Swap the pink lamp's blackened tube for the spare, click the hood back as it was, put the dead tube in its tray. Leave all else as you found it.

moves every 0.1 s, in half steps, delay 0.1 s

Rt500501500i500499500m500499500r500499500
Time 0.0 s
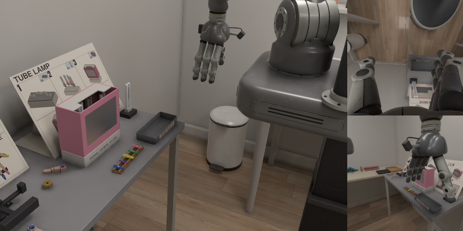C529 R542632582500600500457500410152t500408676i530590678m500590678r470590678e569483530

R495498497500502500500t500509500i500491500m500491500r500491500
R485496494500508500500t500512500i500488500m500488500r500488500
R475492487500512500500t500510499i500489499m500489499r500489499
R465488481500516500500t500502500i500501500m500501500r500501500
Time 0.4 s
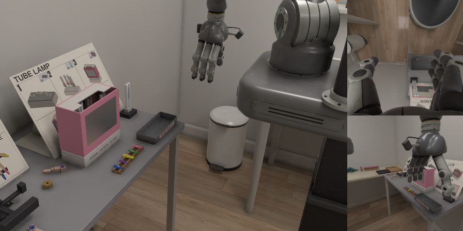C529 R539631581500600500452500412136t500419676i530578678m500578678r470578678e567482529

R453484477500522500500t500507502i500497501m500497501r500497501
R444482473500528500500t500501500i500498500m500498500r500498500
R440482471500530500500t500502499
R438480470500530500500t500501500i500500499m500500499r500500499
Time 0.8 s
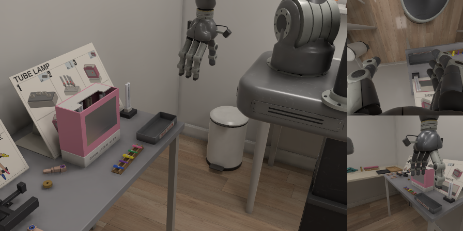C529 R527627575500600500435500424131t500422677i530576679m500576679r470576679e560480524

R440480471500530500500t500512502i500495501m500495501r500495501
R442480472500530500500t500502500i500499500m500499500r500499500
R439480473500530500500t500508501i500495501m500495501r500495501
R437482472500530500500t500495498i500502499m500502499r500502499
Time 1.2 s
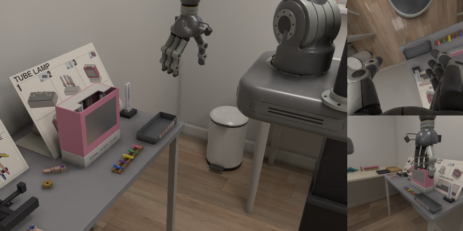C529 R514622568500600501419501441123t500427678i530573679m500573679r470573679e553478518

R437486469498528499500
R437486469499528502500
R437488469499528502500
R434490466500528500500
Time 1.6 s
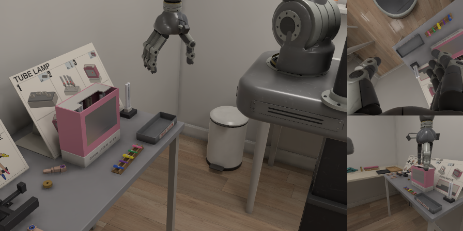C529 R499619562500600500408500461129t500423676i530575678m500575678r470575678e546478513

R432494466500528500500
R431496468500528500500
R431498468500526500500
R430500465500526500500
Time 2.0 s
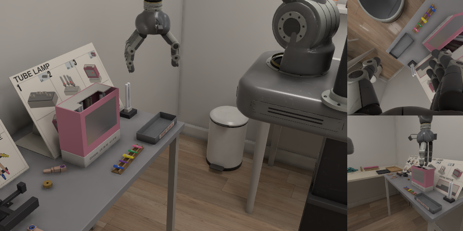C529 R484618554501600500402501482130t500422676i530575678m500575678r470575678e537480509

R430500465500526500500
R432498466499526502500
R432500466499526502500
R429502467502526501500
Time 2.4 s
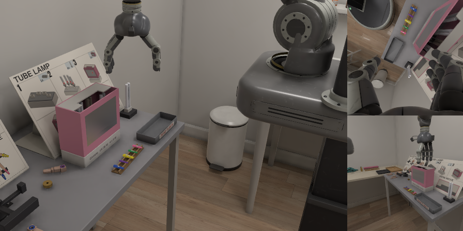C529 R468618546500600500400500503130t500422676i530575678m500575678r470575678e528483505

R427504466502528501500
R428502464499528502500
R432500466500526500500
R432500466500526500500
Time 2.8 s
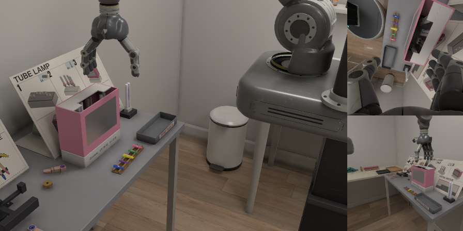C529 R452619539501600500403501525130t500422676i530575678m500575678r470575678e519488500

R438498468501524503500
R448498474501520503500
R460498481500514500500
R470500487500510500500
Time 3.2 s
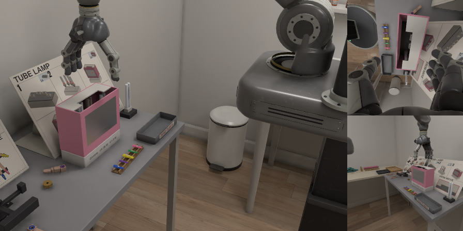C529 R440618532501600500408501540130t500422676i530575678m500575678r470575678e512493496

R481500493499506502500
hold
R500498500
R500498500502500501500
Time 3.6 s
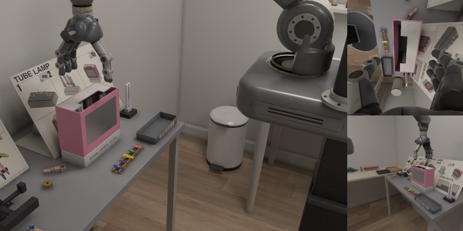C529 R438618531500600499410500543130t500422676i530575678m500575678r470575678e511494496

R500500500
Rt500502500i500499500m500499500r500499500
R502504501t500507500i500495500m500495500r500495500
R499512502t500506500i500495500m500495500r500495500
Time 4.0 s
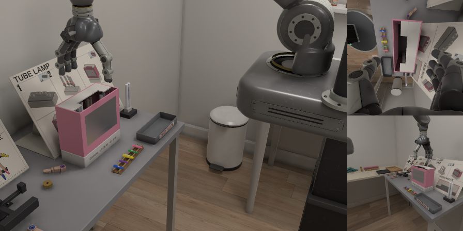C529 R438619531500600500410500543126t500425676i530574678m500574678r470574678e511494495

R499520502t500503500i500495500m500495500r500495500
R499526502t500501500
R501534503500502500500t500501500
R501542503i500497500m500497500r500497500
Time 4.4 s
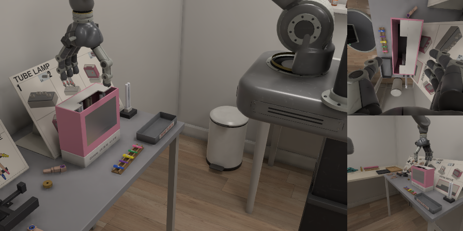C529 R438624532500600500410500543118t500428676i530569678m500569678r470569678e509497497

R499546502t500506501i500495501m500495501r500495501
R500548500t500501500i500499500m500499500r500499500
R500544500i500501500m500501500r500501500
R500542500
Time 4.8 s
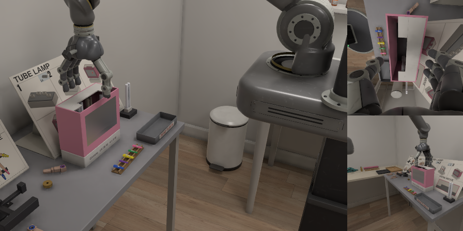C529 R437635532500600500410500544113t500430676i530567678m500567678r470567678e505502498

R499538502500502500500
R501534503i500501500m500501500r500501500
R502526501
R501520498
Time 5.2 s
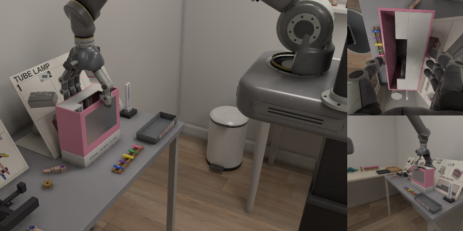C529 R438643532501600500410501544115t500430676i530568678m500568678r470568678e502507500

R498512499
hold
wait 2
Rt500505500i500495500m500495500r500495500
hold
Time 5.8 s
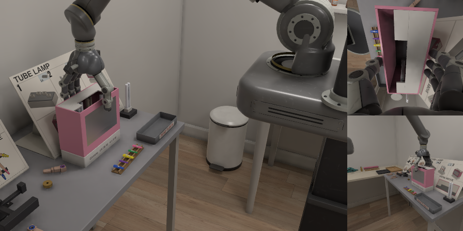C529 R437644532500600500410500544115t500430676i530568678m500568678r470568678e502508500

Ri500495500m500495500r500495500
Ri500495500m500495500r500495500
Rt500502500i500495500m500495500r500495500
Rt500503500i500495500m500495500r500495500
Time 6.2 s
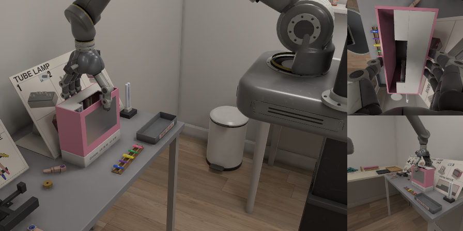C529 R437644532500600500410500544104t500434676i530561678m500561678r470561678e502508500

Rt500504500i500495500m500495500r500495500
Rt500504500i500495500m500495500r500495500
Rt500504500i500495500m500495500r500495500
Rt500504500i500495500m500495500r500499500
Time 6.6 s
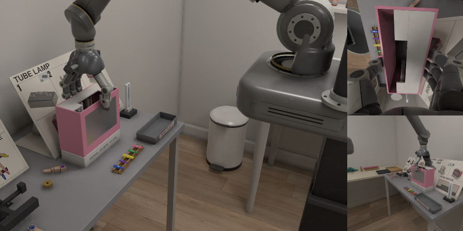C529 R437644532500600500410500544095t500437676i530556678m500556678r470556678e502508500

Rt500501500i500499500m500499500
Rt500509500i500496500m500496500r500495500
Rt500519500i500491500m500491500r500490500
Rt500525498i500487499m500487499r500487499
Rt500523498
Rt500524498i500485499m500485499r500485499
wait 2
R500498500
hold
R500496500
R500494500
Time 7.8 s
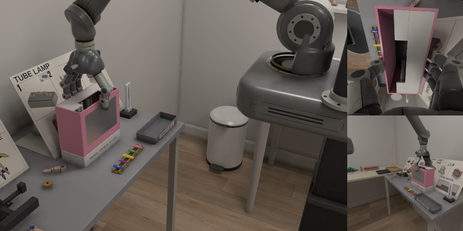C529 R437644532500600500410500544090t500441676i530554678m500554678r470555678e502508500

R500492500
R500490500
R500488500
R500492500
R500494500
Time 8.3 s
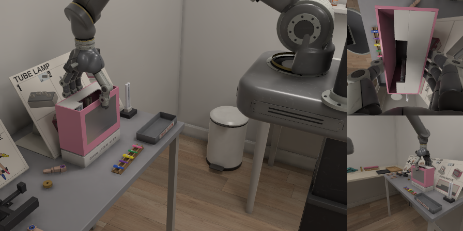C529 R437643532500600500410500544090t500441676i530554678m500554678r470555678e502507500

R500492500
R500490500
R500490500
R500490500
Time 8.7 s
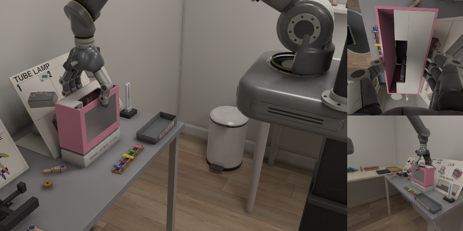C529 R437641532500600500410500544090t500441676i530554678m500554678r470555678e503506499

R500488500
R502488501
R503490499
R501490498
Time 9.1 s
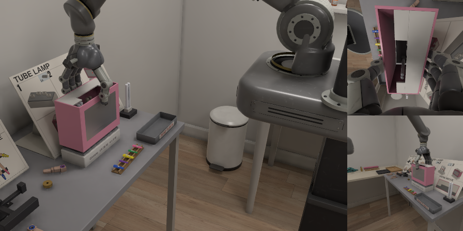C529 R437639532500600500410500544090t500441676i530554678m500554678r470555678e504505499

R500490500
hold
R500496500
hold
hold
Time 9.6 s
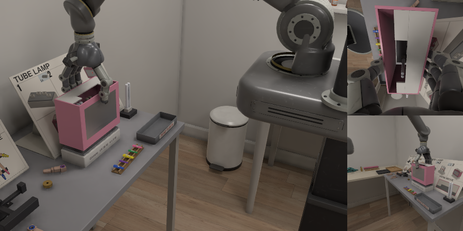C529 R437638532500600500410500544090t500441676i530554678m500554678r470555678e504504499

R500486500
R502474501
R502462501
R502454501
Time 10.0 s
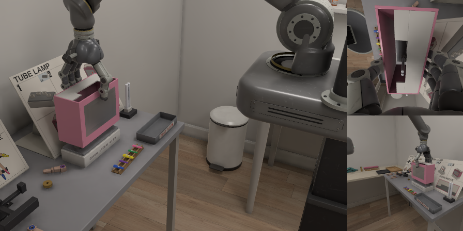C529 R437633532500600500410500544090t500441676i530554678m500554678r470555678e506502498

R502440501
R503430499
R503426499
R502426501
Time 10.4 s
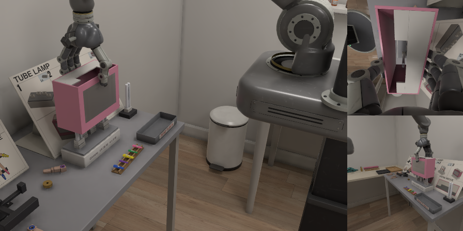C529 R438619532500600500410500544090t500441676i530554678m500554678r470555678e511494496

R499426502
R499426502
R496428500
R494432494
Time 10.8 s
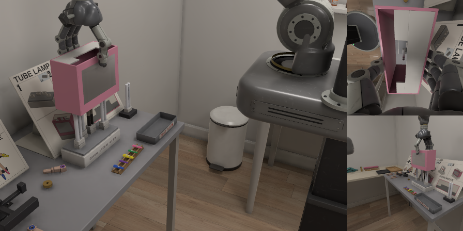C529 R437603533500600500410500544090t500441676i530554678m500554678r470555678e516488494

R498446485
R502456473
R505472456
R504486442
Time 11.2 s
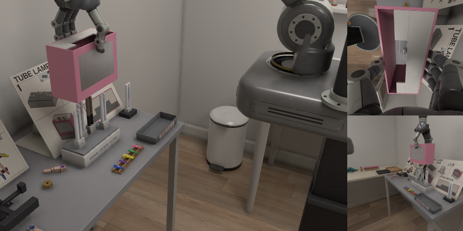C529 R437593527500600500410500544090t500441676i530554678m500554678r470555678e520484490

R504496430
R505496426
R506498427
R506500427
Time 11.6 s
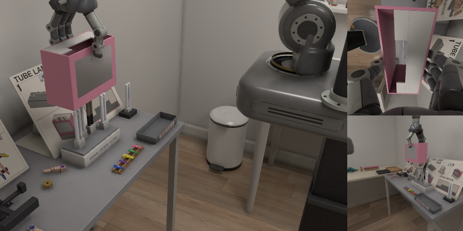C529 R438593511500600500410500544090t500441676i530554678m500554678r470555678e523480483

R506500427
R506498427
R508498428
R508500428
